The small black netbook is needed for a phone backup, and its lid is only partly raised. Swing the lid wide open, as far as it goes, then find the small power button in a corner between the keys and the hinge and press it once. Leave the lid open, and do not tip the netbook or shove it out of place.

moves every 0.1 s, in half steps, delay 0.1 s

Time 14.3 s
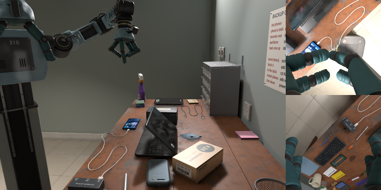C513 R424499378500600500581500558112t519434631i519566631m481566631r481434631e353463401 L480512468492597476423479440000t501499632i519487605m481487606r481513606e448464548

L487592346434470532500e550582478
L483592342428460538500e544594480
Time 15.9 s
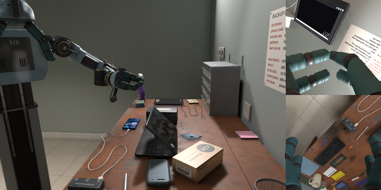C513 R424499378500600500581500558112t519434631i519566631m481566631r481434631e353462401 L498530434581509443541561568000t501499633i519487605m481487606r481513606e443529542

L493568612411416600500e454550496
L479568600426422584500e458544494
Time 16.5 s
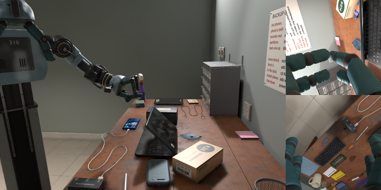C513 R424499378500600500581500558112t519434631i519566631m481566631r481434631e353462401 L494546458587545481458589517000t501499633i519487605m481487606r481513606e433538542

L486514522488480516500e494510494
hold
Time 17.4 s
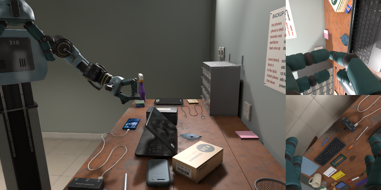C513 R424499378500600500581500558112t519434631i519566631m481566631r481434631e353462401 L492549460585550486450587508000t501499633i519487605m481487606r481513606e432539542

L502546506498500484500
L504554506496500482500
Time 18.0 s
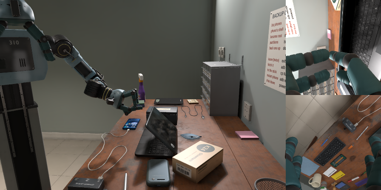C513 R424499378500600500581500558112t519434631i519566631m481566631r481434631e353462401 L494562462592536485464593505000t501499633i519487605m481487606r481513606e426541545

L502564508498502480500
L500558506498502482500
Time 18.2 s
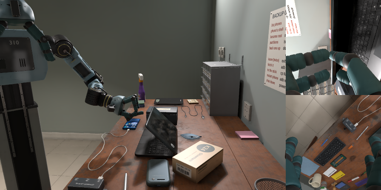C513 R424499378500600500581500558112t519434631i519566631m481566631r481434631e353462401 L495568462594530485470595505000t501499633i519487605m481487606r481513606e424542544

L500548504496500484500
L500534502498500490500
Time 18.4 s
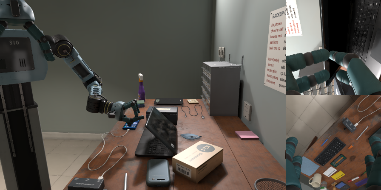C513 R424499378500600500581500558112t519434631i519566631m481566631r481434631e353462401 L495573463596525484476597504000t501499633i519487605m481487606r481513606e422543543

L498518502
L498506502
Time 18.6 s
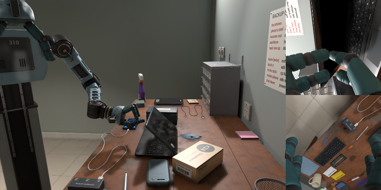C513 R424499378500600500581500558112t519434631i519566631m481566631r481434631e353462401 L495576463596522484479598503000t501499633i519487605m481487606r481513606e422544543

hold
hold
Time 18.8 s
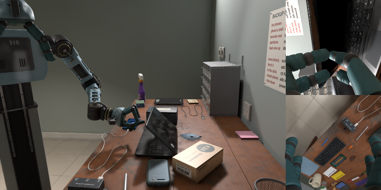C513 R424499378500600500581500558112t519434631i519566631m481566631r481434631e353462401 L495577463596522484479598503000t501499633i519487605m481487606r481513606e421544543

hold
L498498500
hold
L498496500
hold
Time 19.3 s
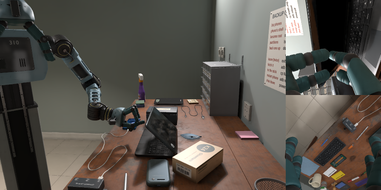C513 R424499378500600500581500558112t519434631i519566631m481566631r481434631e353462401 L495577463596522484478598503000t501499633i519487605m481487606r481513606e422544543

hold
hold
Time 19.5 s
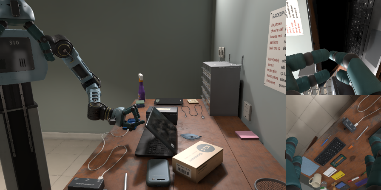C513 R424499378500600500581500558112t519434631i519566631m481566631r481434631e353462401 L495577463596522484478598503000t501499633i519487605m481487606r481513606e422544543

L506496498
L514494494
L522492490
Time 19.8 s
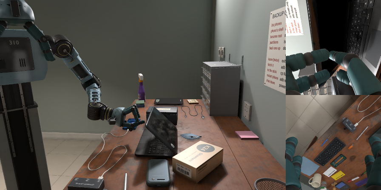C513 R424499378500600500581500558112t519434631i519566631m481566631r481434631e353462401 L496576463596522484478598503000t501499633i519487605m481487606r481513606e422544542

L526488488
L526484488
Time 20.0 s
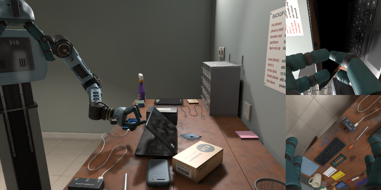C513 R424499378500600500581500558112t519434631i519566631m481566631r481434631e353462401 L498576462596522484478598503000t501499633i519487605m481487606r481513606e423545541

L524478488e520496490
L518478492e518494494
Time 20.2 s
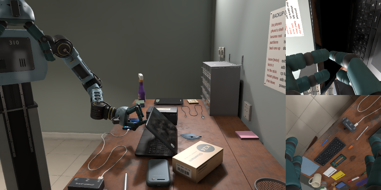C513 R424499378500600500581500558112t519434631i519566631m481566631r481434631e353462401 L501575461596522484478598503000t501499633i519487605m481487606r481513606e424545540

L512480496e516494496
L510482498
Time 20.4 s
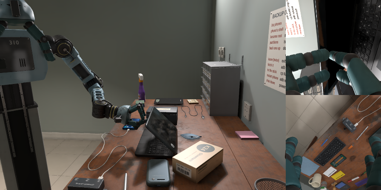C513 R424499378500600500581500558112t519434631i519566631m481566631r481434631e353462401 L503573460596522484478598503000t501499633i519487605m481487606r481513606e426544540

L508484498500500502500
L510484498t500502500
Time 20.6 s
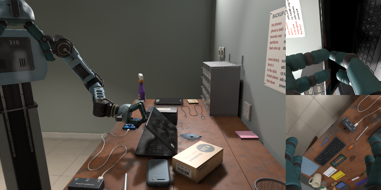C513 R424499378500600500581500558112t519434631i519566631m481566631r481434631e353462401 L503572460596522484478598503000t501500633i519487605m481487606r481513606e427544540

L510482498500500504500
L514482498
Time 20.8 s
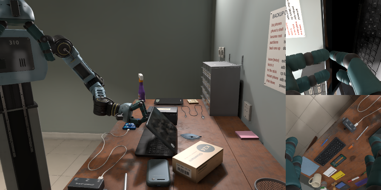C513 R424499378500600500581500558112t519434631i519566631m481566631r481434631e353462401 L504571460596523484477597503000t501501633i519487605m481487606r481513606e427543540

L516480496500500504500t500498499
L516482496502500504500t500497499
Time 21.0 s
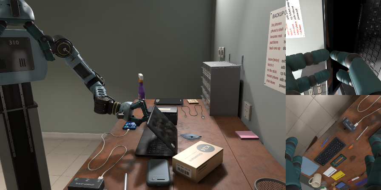C513 R424499378500600500581500558112t519434631i519566631m481566631r481434631e353462401 L505569459596524484476597503000t501502633i519487605m481487606r481513606e428543540

L514482496502500504500t500496499
L510486498
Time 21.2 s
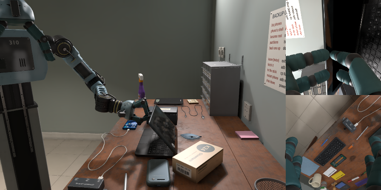C513 R424499378500600500581500558112t519434631i519566631m481566631r481434631e353462401 L507568459595526484475597504000t501502633i519487605m481487606r481513606e429542539

Lt500496498
hold
